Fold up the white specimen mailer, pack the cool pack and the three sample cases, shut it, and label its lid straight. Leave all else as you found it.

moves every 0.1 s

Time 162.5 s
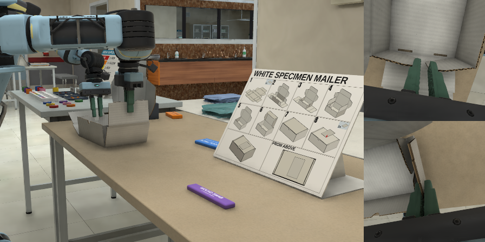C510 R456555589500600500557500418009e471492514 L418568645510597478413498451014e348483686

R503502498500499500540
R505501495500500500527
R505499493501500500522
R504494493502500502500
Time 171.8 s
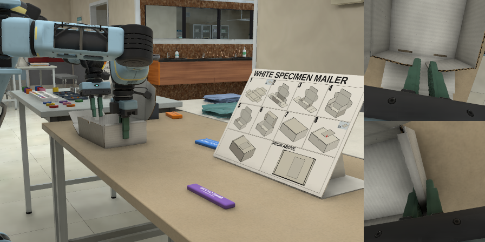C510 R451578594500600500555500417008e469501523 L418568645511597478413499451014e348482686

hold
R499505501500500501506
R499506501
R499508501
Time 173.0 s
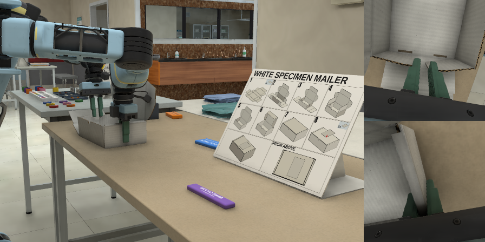C510 R451581594500600500556500417009e469503523 L418568645511597478413499451015e348482686

hold
hold
L499502501
L499498502
L498493502
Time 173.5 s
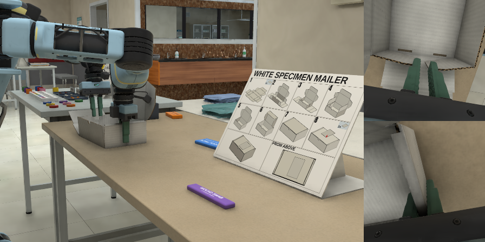C510 R451581594500600500556500417009e469504523 L417567646510597478413498451015e348482686

L499489502
L498489503500503498500
L497490504500506496500
L495489507500509494500
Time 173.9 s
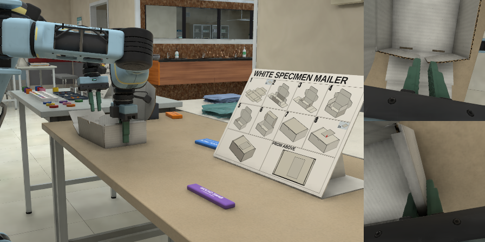C510 R451581594500600500556500417009e469504523 L416562647513597478410502457015e344480687

L494487508500512492500
L494487509500513491500
L493489509500513491503
L494490510500512490500
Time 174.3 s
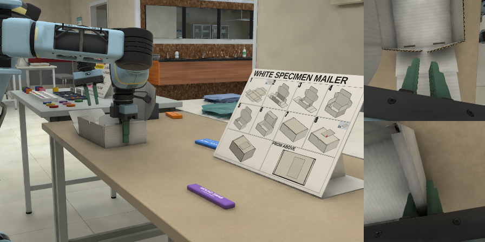C510 R451581594500600500556500417009e469504523 L413556651522594475404516475018e333481690

L494491511500512491504e476502505
L493492511500513491500e477503503
L493493510500513491504
L493493510500513491500
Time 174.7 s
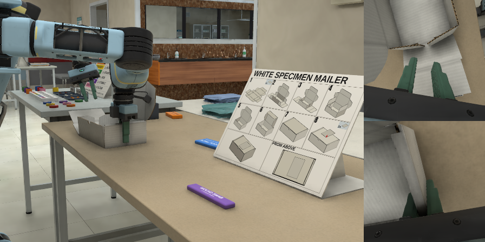C510 R451581594500600500556500417009e469503523 L410552655530591470405530494026e322483691

L493493510500513491504
L493494511500513491500
L494495512500513491504
L494497512500512491500
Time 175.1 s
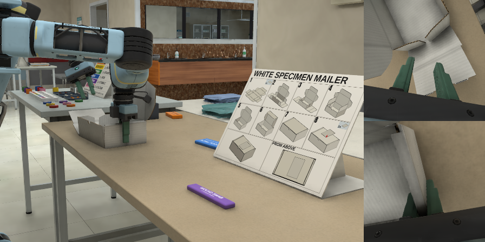C510 R451581594500600500556500417009e469503523 L406549660536586464411543513034e313487692

L494498511500512491504
L493498511500513491500
L493498512500513491504
L493500515500513491500
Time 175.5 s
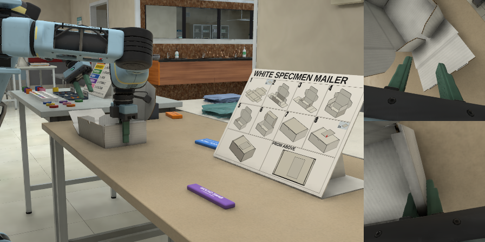C510 R451581594500600500556500417009e469503523 L403549665540581456422555530042e306490691

L493501516500513491505
L493502515500513490500
L494503513501513490504
L496503510501513491500
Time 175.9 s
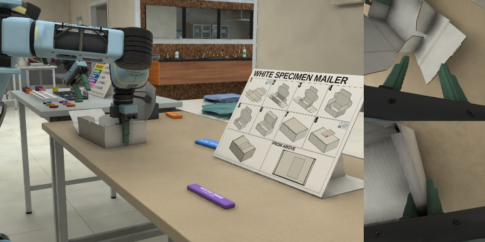C510 R451581594500600500556500417009e469503523 L400549671542575449438565544051e302494691

L499505506500513491500
L500509502500513491500
L501513499500512491500e506504501
L502514499500510493500
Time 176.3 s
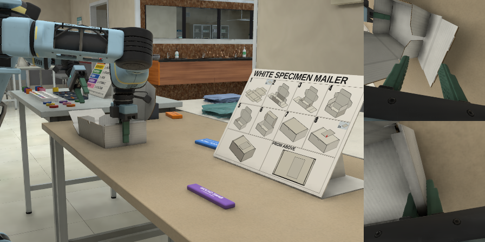C510 R451581594500600500556500417009e469503523 L400554672541569441457572554051e303496691

L502511499500507495500
L501507499500504497500
hold
hold
hold
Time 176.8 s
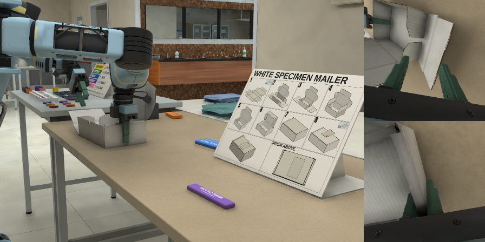C510 R451581594500600500556500417009e469503523 L400556672541568439463574557051e305498691

L500502501500499500524
L500504501500499500540
L503504496
L507503490
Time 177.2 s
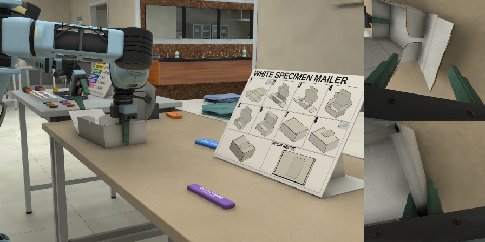C510 R451581594500600500556500417009e469503523 L401557670542568439462574556090e305498691

L508506488
L507510489500500501489
L507512489
L507512490500500500469
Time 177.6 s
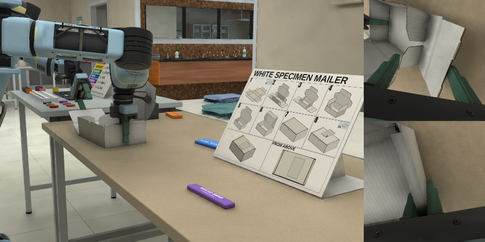C510 R451581594500600500556500417009e469503523 L404561665541568439462573556073e308499692

L506511492
L506508493500500500470
L504505495
L503504497
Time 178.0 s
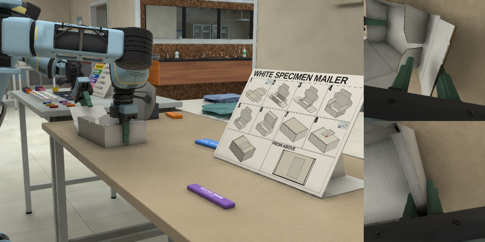C510 R451581594500600500556500417009e469503523 L406564663541568439462573557035e311501692

hold
hold
L500500500500499500465
hold
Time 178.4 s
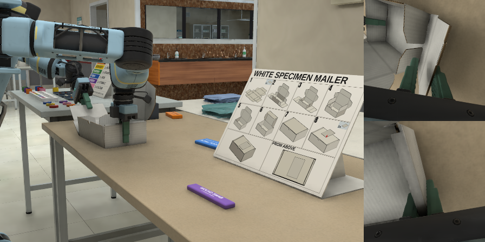C510 R451581594500600500556500417009e469503523 L406565662541568440461573556014e311501692

hold
L501500501
hold
hold
L500500501500500500500
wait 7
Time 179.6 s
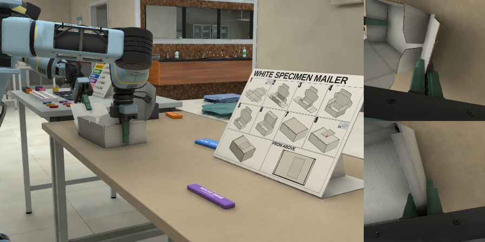C510 R451581594500600500555500417009e469503523 L406564662541568440462573556002e311501692

L501500501502500502500
L501499500505500503500
L502498499508500505500
L502498498510500507500e511485501
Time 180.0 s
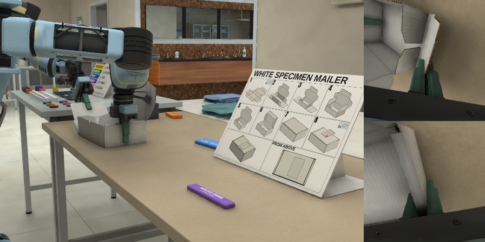C510 R451581595500600500555500417009e469503523 L406564662538574444459567561002e312499692

L503498498511500508500
L503498498511500508500
L502498498511500508500
L502498498511500508500
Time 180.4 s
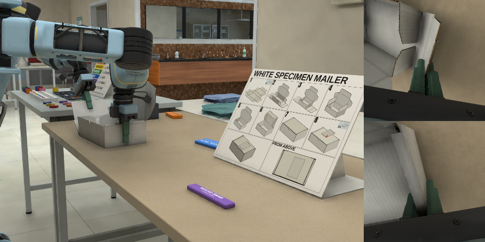C510 R451581595500600500555500417009e469503524 L407563661529586458452551571002e318492692

L502498498512500508500
L502499498512500508500
L502500498511500508500e522484496
L502500498510500507500
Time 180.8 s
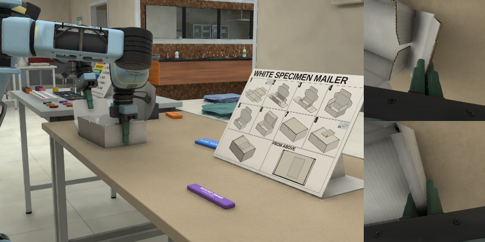C510 R451581595500600500555500417009e469503524 L408562659519595473447533578002e327486691

L502501498510500507500
L502502499510500507500
L502501498510500507500
L502502498510500507500
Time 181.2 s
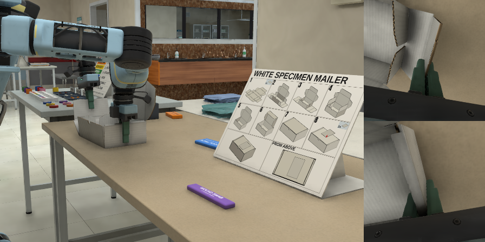C510 R450581595500600500555500417009e468503524 L409562658509599488445515582002e335481689

L503502498510500507500
L503502497510500507500
L503502497509500507500e526490489
L503503498509500507500
